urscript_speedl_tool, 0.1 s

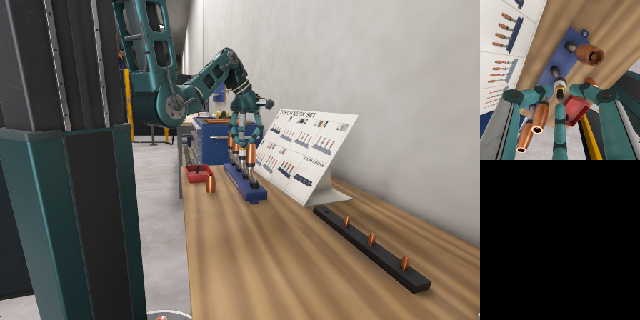R 18 120 702, 0 100 0, -94 0 -33, 34, tips 0 -25 153, 23 13 152, -22 12 153. Base. Camera 283, 1 26 97, 100 -4 0

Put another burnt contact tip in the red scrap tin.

speedl(in_tool([0.002, 0.001, 0.006, 0.00, 0.00, 0.00]), a=5)
rq_move(211)
set_thumb([0.000, 0.015, 0.000])
set_index([0.000, 0.000, 0.000])
set_middle([0.000, 0.000, 0.000])
set_base([0.000, 0.000, 0.00])
